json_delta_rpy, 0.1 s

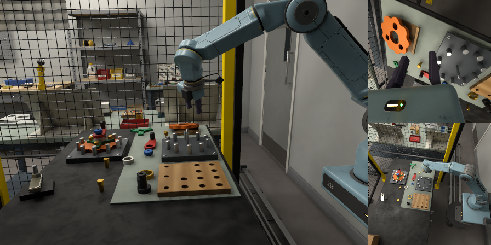R 593 -199 113, -14 -31 -94, -53 82 -19, 44. Base. Camera 685 692 318, -5 -96 -27, -100 6 -3

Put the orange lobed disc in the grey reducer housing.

{"arm": {"position": {"x": 2.2, "y": -8.6, "z": -0.8}, "rotation": {"roll": 1.5, "pitch": -0.6, "yaw": -2.9}, "grip": 0.67}}
